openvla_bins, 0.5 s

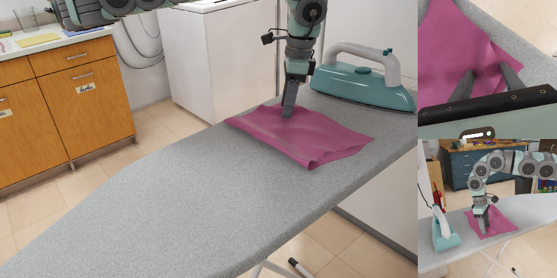R 207 -85 854, -5 83 56, 15 -54 83, 55. Base. Camera 1302, -10 -84 -54

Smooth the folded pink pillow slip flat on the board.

128 125 132 128 128 128 129 128 128 128
